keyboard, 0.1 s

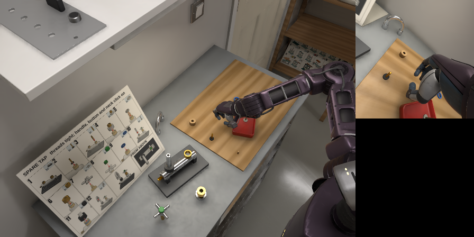R 158 883 657, 1 100 0, -66 1 75, 9, tips 14 24 90, 15 55 92, 5 36 62, -8 34 55, -18 33 50. Base. Camera 965, -1 79 61, 100 1 0

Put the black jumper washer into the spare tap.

> a11 f3 s6 e1
